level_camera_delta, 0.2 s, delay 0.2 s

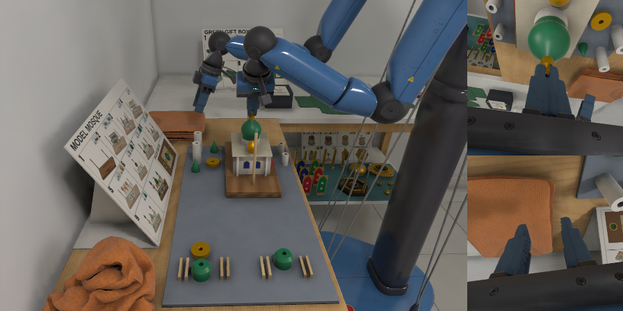R -113 447 1096, -33 94 -7, 21 0 -98, 40. L 59 366 882, -1 90 44, -100 0 -4, 3. Base. Camera 574, 1 51 86, 100 -2 0

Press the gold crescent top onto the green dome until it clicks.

R501499500500500500500 L501498500500500500497 B500500500
